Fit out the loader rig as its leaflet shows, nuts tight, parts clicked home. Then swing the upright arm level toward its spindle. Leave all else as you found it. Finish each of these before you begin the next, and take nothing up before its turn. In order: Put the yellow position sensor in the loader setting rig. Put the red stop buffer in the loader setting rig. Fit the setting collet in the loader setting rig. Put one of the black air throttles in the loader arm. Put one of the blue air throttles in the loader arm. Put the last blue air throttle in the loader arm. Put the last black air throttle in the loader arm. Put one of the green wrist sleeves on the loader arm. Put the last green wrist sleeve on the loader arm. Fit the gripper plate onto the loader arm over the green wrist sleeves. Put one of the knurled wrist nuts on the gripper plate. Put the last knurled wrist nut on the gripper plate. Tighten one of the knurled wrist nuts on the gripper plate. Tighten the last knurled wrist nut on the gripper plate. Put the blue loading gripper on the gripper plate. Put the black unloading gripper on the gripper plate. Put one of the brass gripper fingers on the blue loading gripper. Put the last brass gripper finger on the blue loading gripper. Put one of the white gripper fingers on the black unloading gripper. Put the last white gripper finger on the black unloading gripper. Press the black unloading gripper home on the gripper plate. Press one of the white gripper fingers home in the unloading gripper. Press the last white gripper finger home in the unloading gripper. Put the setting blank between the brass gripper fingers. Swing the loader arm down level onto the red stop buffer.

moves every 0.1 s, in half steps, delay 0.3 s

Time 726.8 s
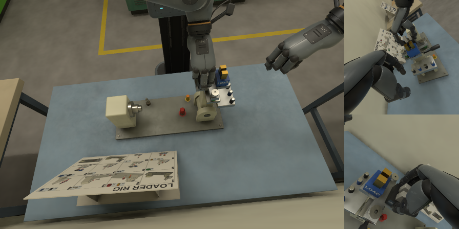C566 R519615332498600501509501400040t517517624i526574625m506574625r486543556e431557382 L572601329501600500593499536019t517478623i526429624m506456575r487460566e615586415

Rt500493500i501507500m500508500r500498504
Rt500490500i501510500m500510499r500497506
Rr500498507
Rt500496500r500499506
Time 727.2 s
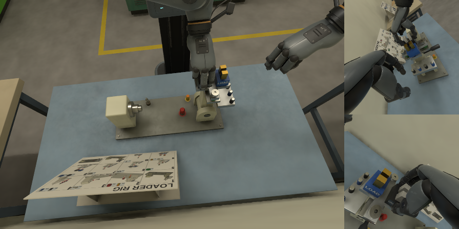C566 R519614332498600501509501400044t517516624i526577625m506577625r486543556e431557382 L572601329501600500593499536019t517478623i526429624m506456575r487460566e615586415

Rr500500504
Rr500500503
hold
hold
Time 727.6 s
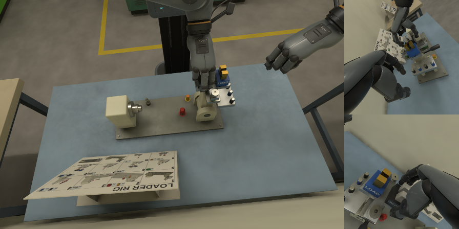C566 R519614332498600501509501400062t517507624i527586625m506586625r487540565e431557382 L572601329501600500593499536019t517478623i526429624m506456575r487460566e615586415

R500496500
R500490500
R500480500
R500474500
R499468502
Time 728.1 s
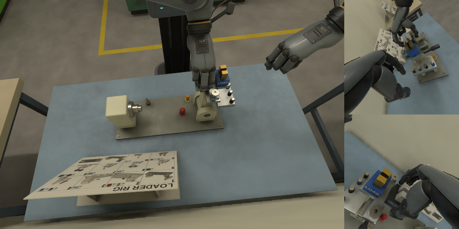C566 R519613332498600501509501400062t517507624i527586625m506586624r487540567e431557382 L572601329501600500593499536019t517478623i526429624m506456575r487460566e615586415

R499466502
R496466500500502500500
R489470503500504500500
R473478507500508500500
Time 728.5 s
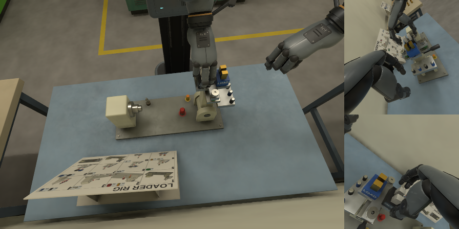C566 R519607332498600501509501400062t517507624i527586625m506586624r487540567e431555383 L572601329501600500593499536019t517478623i526429624m506456575r487460566e615586415

R456486509500514500500
R440494512500518500500
R431498516500522500500
R426500515500524500500
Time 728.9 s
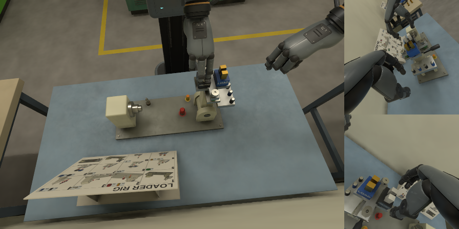C566 R513602333498600501502501400062t517507624i527586625m506586624r487540567e427553386 L572601329501600500593499536019t517478623i526429624m506456575r487460566e615586415

R426500515500524500500
R432500514502522501500
R437498512502518501500e464496526
R456500509502514501500
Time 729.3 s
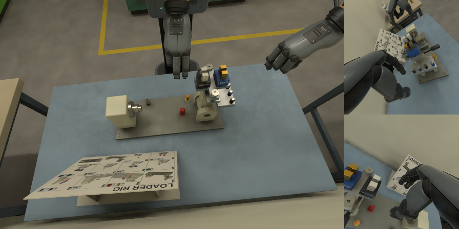C566 R500602336499600500488500401062t517507624i527586625m506586624r487540567e420553389 L572601329501600500593499536019t517478623i526429624m506456575r487460566e615586415

R473500507500510500500
R489500503
hold
hold
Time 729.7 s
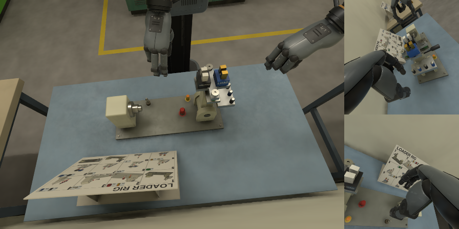C566 R488602339499600501475501403062t517507624i527586625m506586624r487540567e411552395 L572601329501600500593499536019t517478623i526429624m506456575r487460566e615586415

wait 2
Rt499498500i500503500m500495499
Rt500492500i501509501m500479490
Rt500485499i502515500m500465473
Rt500483498i501515498m500466462
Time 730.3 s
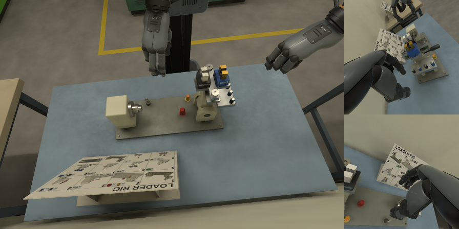C566 R488602339499600501474501403062t517507624i527586625m506586624r487540567e410552395 L572601329501600500593499536019t517478623i526429624m506456575r487460566e615585415

Rm500480463
Rm500493478
hold
Rm500500497
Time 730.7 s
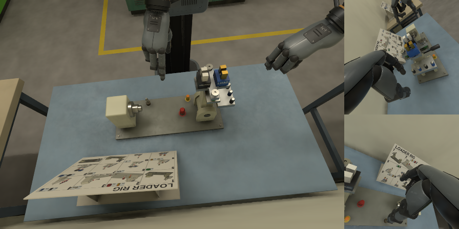C566 R488602339499600501474501403068t517491623i529603624m506547591r487540567e410552395 L572601329501600500593499536019t517478623i526429624m506456575r487460566e615585415

R497500501t500502501i499492502
R494506503500504500500t501507502i499487502 L493498500
R488514505499510502500t500512502i498485501 L484498500500498500500
R477526508499518502500t500513501i499489500 L469494498499496502500
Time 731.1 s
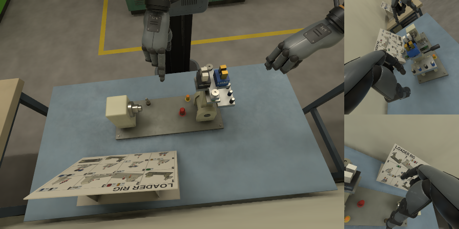C566 R487602339499600501474501403069t516488622i529603624m506544575r487540567e410552395 L572601329501600500593499536019t517478623i526429624m506456575r487460566e615585415

R468538511497526501500i499490500 L457492498499496502500
R462546513497532501500i499489500 L445490498499496502500
R460548514497534501500t500505499i499489500 L438490499501494503500
R460548514499534502500t500509499i499489499 L436490500501494503500
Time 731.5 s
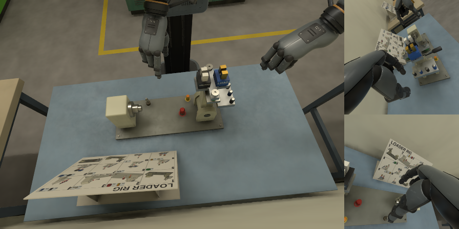C566 R483607340498600500462499408046t517503625i527586625m506544575r487540567e409553396 L566600329501600500593500538019t517478623i526429624m506456575r487460566e614585413

R461550512499532502500t500510500i499488500 L437490498498494503500
R460550514496534502500t500509500i500495500 L435490497498494503500
R460552514496534502500t500510500i500495500e500506496 L437490498e485490482
R463552511497528501500t500509500i500497500 L438494499499496502500
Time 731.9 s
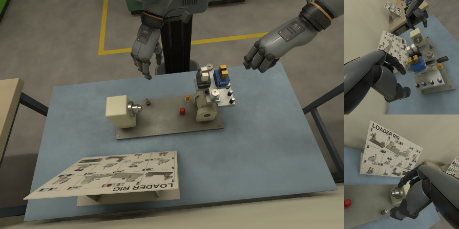C566 R474618343498600499440498420030t517511624i526572625m506544575r487540567e408555395 L553598328499600499591501542019t517478623i526429624m506456575r487460566e612585410

R469554510499524502500t500510500 L438498499
R473564507499516502500t500502499i500495499 L440504500
R479572504500508500500t500509498i499489497m500500498r500500498 L443506499499500502500
R483574502t500503500i500501500m500500499r500500501 L444508500
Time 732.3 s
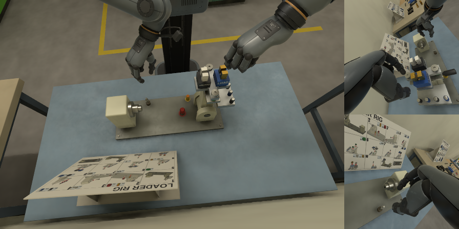C566 R467629346496600497424495435017t517522624i525567625m506544575r487540567e407558393 L539596328498600499590502545019t517478623i526429624m506456575r487460566e608584405

R485572503t500506499i500497499r500500499 L446508501
R487566502t500499501i501506502m500500501r500500501 L453508501
R491556499i500504501 L463510500
R494546499 L475512499
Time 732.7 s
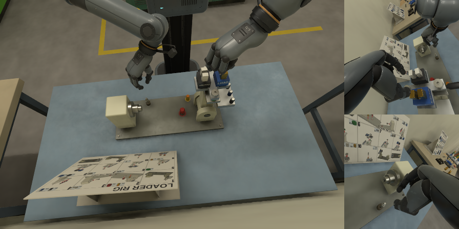C566 R462645346496600497421495438009t517528623i525562624m506544574r487540566e407564390 L527598328497600499589503545019t517478623i526429624m506456575r487460566e604585401

R496538500 L486514501
R497532501e510508490 L495516501
R497528501 L500514500
R498520499 L503510499
